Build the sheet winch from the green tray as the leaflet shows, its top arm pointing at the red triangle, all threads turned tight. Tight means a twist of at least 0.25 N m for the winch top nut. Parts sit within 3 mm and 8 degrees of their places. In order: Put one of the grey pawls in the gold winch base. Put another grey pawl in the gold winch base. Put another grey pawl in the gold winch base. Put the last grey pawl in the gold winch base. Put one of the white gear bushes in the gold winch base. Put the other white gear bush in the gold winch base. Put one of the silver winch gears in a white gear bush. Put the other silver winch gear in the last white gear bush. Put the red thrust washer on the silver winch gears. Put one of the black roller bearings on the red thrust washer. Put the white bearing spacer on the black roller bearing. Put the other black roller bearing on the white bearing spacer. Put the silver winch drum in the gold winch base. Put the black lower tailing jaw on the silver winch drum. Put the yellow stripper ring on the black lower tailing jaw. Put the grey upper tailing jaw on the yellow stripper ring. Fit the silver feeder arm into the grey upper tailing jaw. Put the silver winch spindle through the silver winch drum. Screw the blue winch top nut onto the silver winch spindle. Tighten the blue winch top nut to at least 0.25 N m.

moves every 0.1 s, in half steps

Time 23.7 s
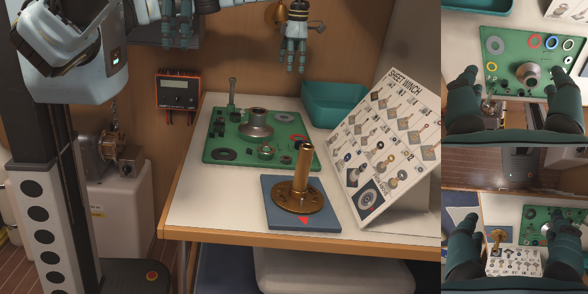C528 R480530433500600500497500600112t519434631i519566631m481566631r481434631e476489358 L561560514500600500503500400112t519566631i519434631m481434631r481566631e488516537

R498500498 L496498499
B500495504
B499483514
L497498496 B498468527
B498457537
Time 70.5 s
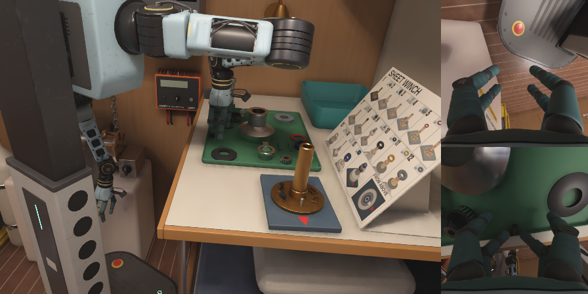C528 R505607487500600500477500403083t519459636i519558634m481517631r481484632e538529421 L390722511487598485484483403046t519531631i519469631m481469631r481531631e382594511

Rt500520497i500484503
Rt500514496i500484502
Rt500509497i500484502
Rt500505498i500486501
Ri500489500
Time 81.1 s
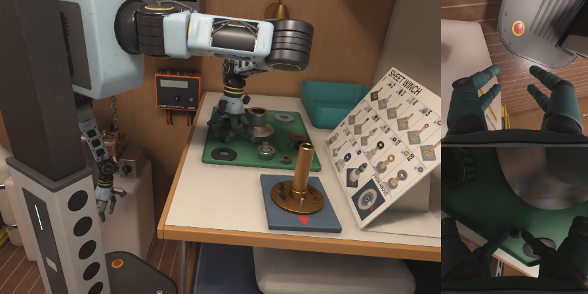C528 R511613484491599489577500436112t519408615i519592616m481518631r481482631e538530423 L390722511487598485484483403046t519531631i519469631m481469631r481531631e382594510

Rm500492500r500508500
Rm500491499r500509499
Rm500491499r500509499
Rm500490498r500510498
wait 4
R498490498
R503476493500502498500
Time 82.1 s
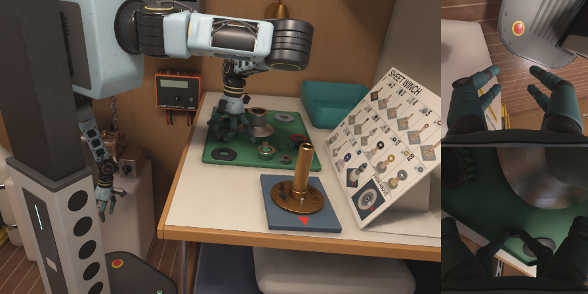C528 R511613484491599489577500436112t519408615i519592615m481515633r481485633e538530423 L390722511487598485484483403046t519531631i519469631m481469631r481531631e382594510

R523458468500504498500
R547444438500508498500
R568444406500514500500
R584452388500518500500
R592464376500520500500
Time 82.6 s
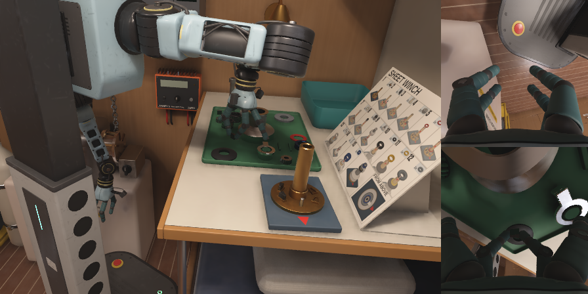C528 R521603472491599490572500431112t519408615i519592615m481515633r481485633e532529403 L390722511487598485484483403046t519531631i519469631m481469631r481531631e382594510

R596470374498522500500e418526375
R595474370498524500500
R595476370498524500500
R595480368498526500500
R597482368498526498500e437516447
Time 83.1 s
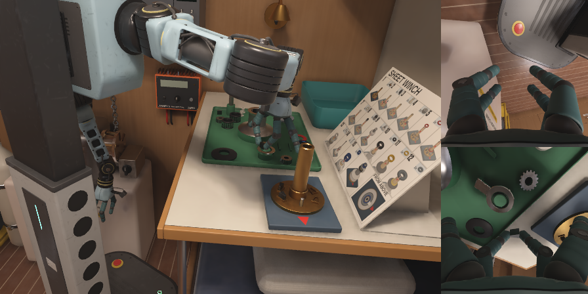C528 R541598447488599493560501420112t519408615i519592615m481515633r481485633e516534382 L390722511487598485484483403046t519531631i519469631m481469631r481531631e382594510

R597486368498524498500e449514461
R597490368498524498500e463510473
R595504370498522498500e477506485
R590518377498520498500e491502493
R570532402498514498500e500502500
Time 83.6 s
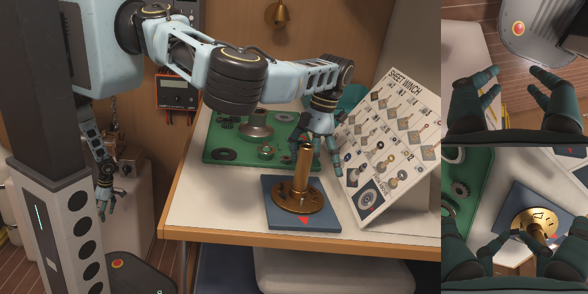C528 R559597424487599494547501412112t519408615i519592615m481515633r481485633e509536376 L391722511487598485484483403046t519531631i519469631m481469631r481531631e382594510

R548538432498510498500
R524534462
R511522482
R503512491
hold
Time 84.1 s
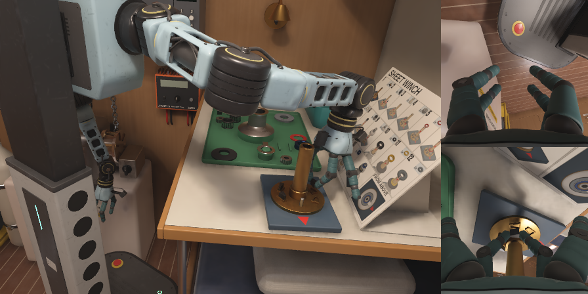C528 R567604412487599494542500409112t519408615i519592615m481515633r481485633e509536377 L391722511487598485484483403046t519531631i519469631m481469631r481531631e382594511

hold
hold
hold
R496498501
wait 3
R498500498500502500500
R496504499498506498500
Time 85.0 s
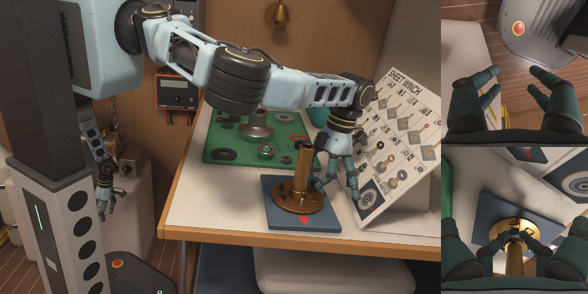C528 R567604412487599494542500409112t519408615i519592615m481515633r481485633e509536377 L391722511487598485484483403046t519531631i519469631m481469631r481531631e382594511

R496506501498508498500
R496510501
R498512500
R498512498
R498510498
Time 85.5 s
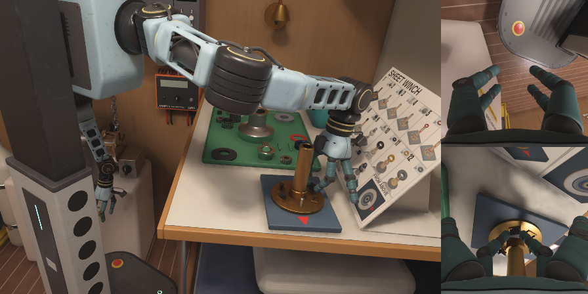C528 R567607412488599493539499408112t519408615i519592615m481515633r481485633e510536377 L391722511487598485484483403046t519531631i519469631m481469631r481531631e382594511

R496508501
R496504501
hold
hold
Rt500508507i500498502m500502500r500497500
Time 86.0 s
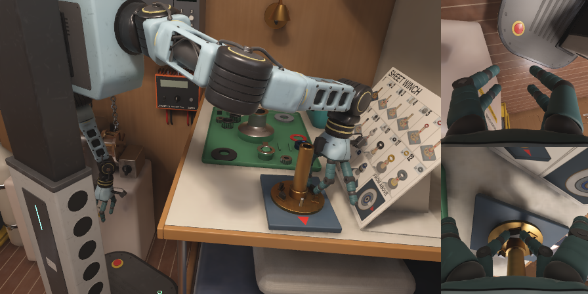C528 R567608412488599493539499408112t519408615i519592615m481515633r481485633e510536377 L391722511487598485484483403046t519531631i519469631m481469631r481531631e382594511

Rt500512509i500490508m500509500r500491500
Rm500508500r500492500
Rm500508499r500493499
Ri500495503m500502499r500499499
Ri500496502m500499499
Rm500497499r500502499
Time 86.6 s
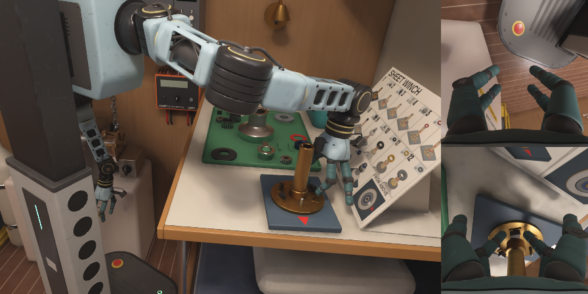C528 R567608413488599493539499408112t519420624i519580624m481522632r481478632e510536377 L391722511487598485484483403046t519531631i519469631m481469631r481531631e382594511

Rm500498499
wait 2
R498484498
R495466505
R484436527501500496500e489502492
R472414555503500491500e487504492
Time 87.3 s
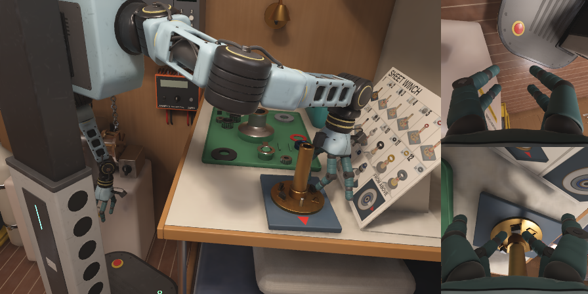C528 R567603414488599494539499408112t519420624i519579624m481521631r481479632e509535377 L391722511487598485484483403046t519531631i519469631m481469631r481531631e382594511

R457412588504500487500e491504493
R445424612506502485500e500502502
R435442630507502483500e511500508
R430456638509502480500e523498517
R427466645511500478500e534496525 Le498500502
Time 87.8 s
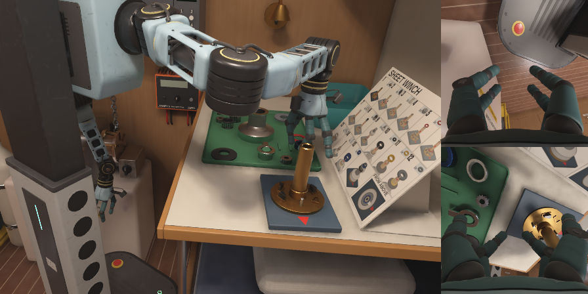C528 R557589436500600497538498407112t519420624i519579624m481521631r481479632e510536377 L390722511487598485484483403046t519531631i519469631m481469631r481531631e382594510

R425472645512500476500e546492535
R426476647514500475500e556486548
R424478648514502475500e568478562
R424478648514502474500
R424478648514502474500
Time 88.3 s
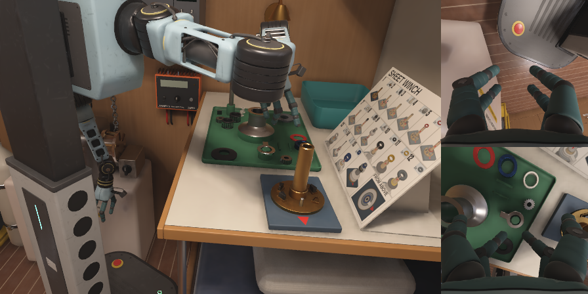C528 R543584465518598504537498407112t519420624i519579624m481521631r481479632e522532387 L391722511487598485484483403046t519531631i519469631m481469631r481531631e382594511

R424480646514500472500
R422480648516500471500
R422480648516500471500
R422482648516500471500e549450687
R422482648514500474500
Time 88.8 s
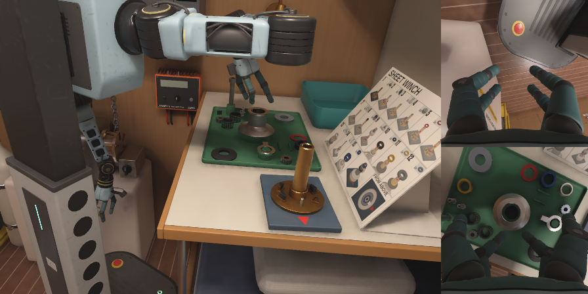C528 R529580495537592512536498407112t519420624i519579624m481521631r481479632e537524417 L391722511487598485484483403046t519531631i519469631m481469631r481531631e382594511

R424486648514500474500
R424498646512500474500
R424514646512500474500
R426538637512500476500
R431566626511500478500
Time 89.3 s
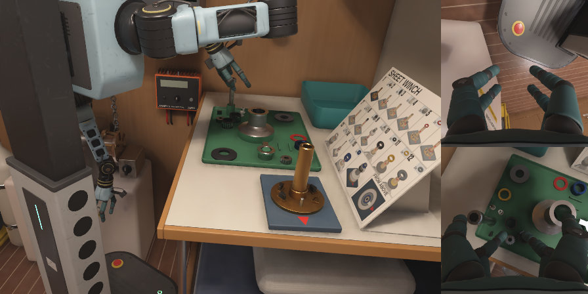C528 R516581524553583518534498406112t519420624i519579624m481521631r481479632e534519456 L390722511487598485484483403046t519531631i519469631m481469631r481531631e382594511

R443596600511500480500
R457616574509498482500e437556603
R473608545508498487500
R483584523507498491500
R491556509
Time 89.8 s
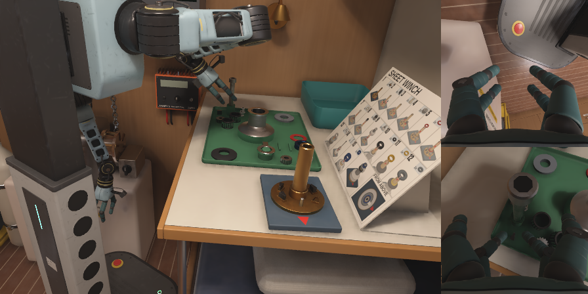C528 R508600539562575522534499406112t519420624i519579624m481521631r481479632e523529476 L390722511487598485484483403046t519531631i519469631m481469631r481531631e382594511

R496534503
hold
hold
R498502498
hold
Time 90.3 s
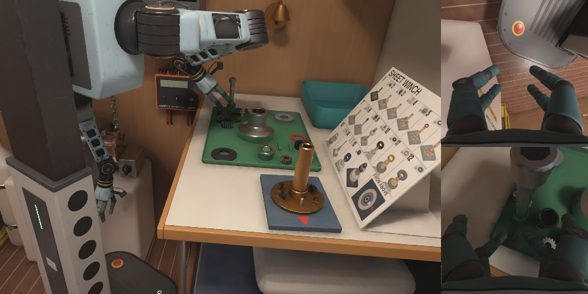C528 R508604540563575523534500406112t519420624i519579624m481521631r481479632e522531477 L390722511487598485484483403046t519531631i519469631m481469631r481531631e382594511

hold
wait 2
R499506496500502498500
R501512496
R501522496
R499528496502502500500
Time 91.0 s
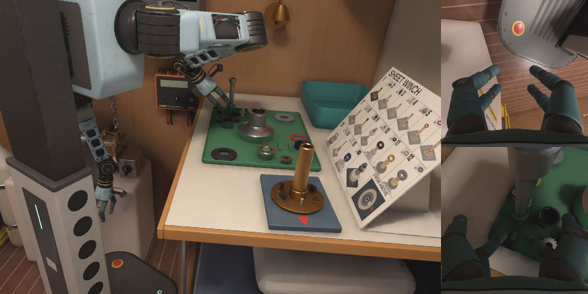C528 R508607539563574522533499406112t519420624i519579624m481521631r481479632e521532478 L390722511487598485484483403046t519531631i519469631m481469631r481531631e382594511

R499526496
R500520498
R500510498
hold
hold
hold
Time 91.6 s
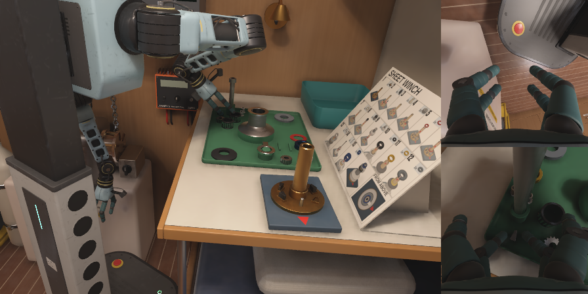C528 R508610539563574522533500406112t519420624i519579624m481521631r481479632e521534478 L390722511487598485484483403046t519531631i519469631m481469631r481531631e382594511

Rm500492500r500508500
Rm500487496r500513496
Rm500487496r500513496
Rm500487495r500513495
Rm500489496r500511496
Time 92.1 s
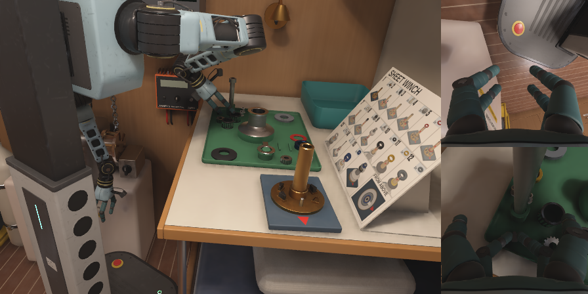C528 R508610539563574522533500406112t519420624i519579624m481510629r481490629e521534478 L390722511487598485484483403046t519531631i519469631m481469631r481531631e382594511

Rm500489496r500512496
Rr500512495
Rm500489495
Rr500511495
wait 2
R498486498
R500468498500498500500
R500430498500484500500
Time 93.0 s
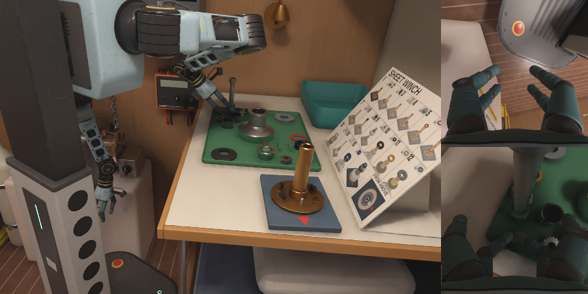C528 R508608539563574522533500406112t519420624i519579624m481510629r481491629e521533478 L390722511487598485484483403046t519531631i519469631m481469631r481531631e382594511

R502392498500470500500
R504362497500452500500
R508346497500440500500
R513340494500428498500
R523342490500420498500
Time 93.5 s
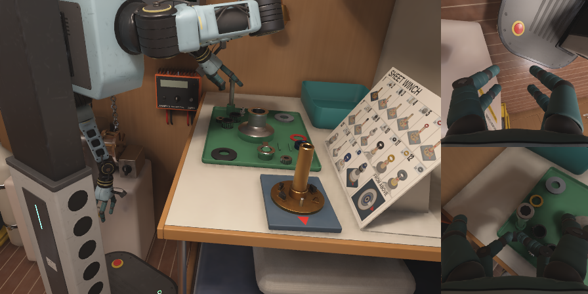C528 R509583539553574541561500421112t519420624i519579624m481510629r481491629e530518464 L390722511487598485484483403046t519531631i519469631m481469631r481531631e382594511

R542354483500412500500
R563378474500410500500
R584438467502408500500
R597502463502406500500
R594566465504408501500e501556374
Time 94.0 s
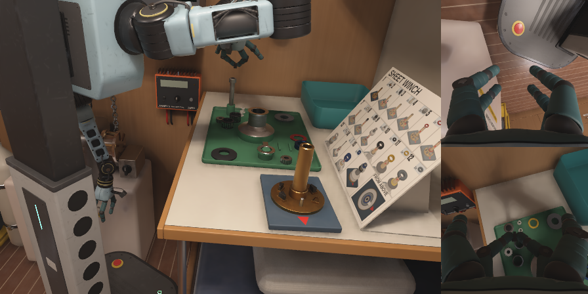C528 R521564535518576563596500472112t519420624i519579624m481510629r481491629e538517429 L390722511487598485484483403046t519531631i519469631m481469631r481531631e382594511

R580606469504408501500e496550424
R561632476506414499500
R546644483506418499500
R530652487506426497500
R517650491504436499500
